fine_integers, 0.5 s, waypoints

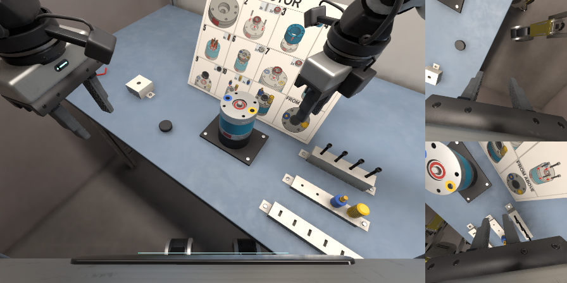R 357 -187 163, 0 0 -100, 53 -85 0, 25. L 313 199 195, 0 0 -100, -93 36 0, 50. Base. Head 0 57. Camera 110 0 440, 54 0 -84, 0 -100 0
35737,-18670,16290,-30183,-8660,-58,2547,31313,19895,19472,17725,-25908,3,5011,0,0,0,3,9997

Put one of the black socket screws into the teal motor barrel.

33597,-24101,15836,-28203,-13872,75,2546,31330,19874,19478,17727,-25913,-3,5011,-106,0,1,-3,9982
